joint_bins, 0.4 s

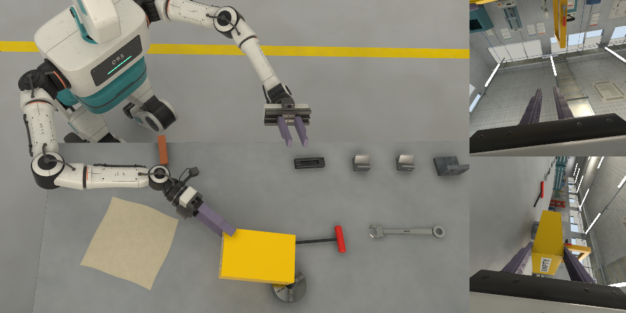R joints 102 32 -106 81 8 -41 7, 794 -165 91, 99 9 -7, 6 1 100, 75. L joints 110 18 -125 45 -87 -45 36, 780 88 308, 60 -58 54, 70 72 0, 30. Torso joints 71. Camera 914 -422 1306, -20 34 -92, 73 67 8

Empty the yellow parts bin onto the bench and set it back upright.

135 152 128 176 129 106 127 129 128 128 128 128 128 128 128 59 127
